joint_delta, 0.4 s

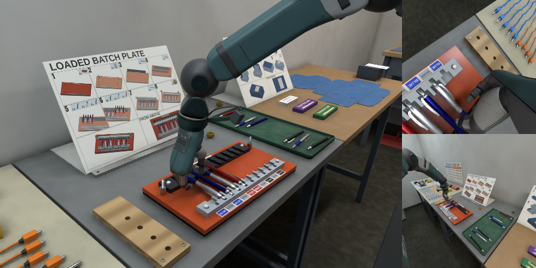R joints 49 63 64 45 -52, 453 -486 58, -53 -11 -84, 85 -3 -53, 16, tips 15 27 124, 14 73 126, 7 43 73. Torso joints 727. Base. Camera 930 -78 460, -69 -58 -42, -66 75 5

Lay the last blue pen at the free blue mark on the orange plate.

R574442564444583500t500499500i501496500m500500501 B500500500
